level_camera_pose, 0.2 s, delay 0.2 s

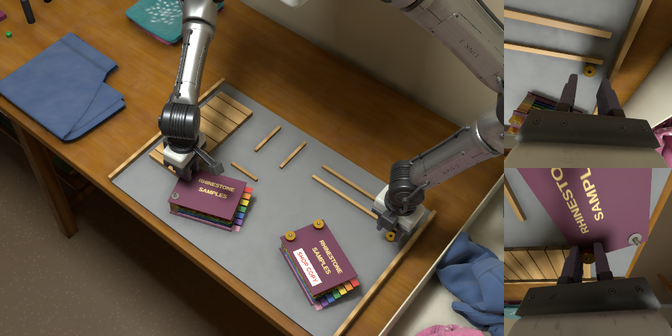R -148 1289 922, 0 100 0, -52 0 -85, 22. L 312 1304 774, -1 100 0, 76 1 -65, 34. Base. Camera 2185, 0 81 58, 100 0 0
R463822481500600500448500415022 L578826443499600500576501435034 B500500500

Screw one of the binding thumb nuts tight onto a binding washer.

R463822480500600500420500440037
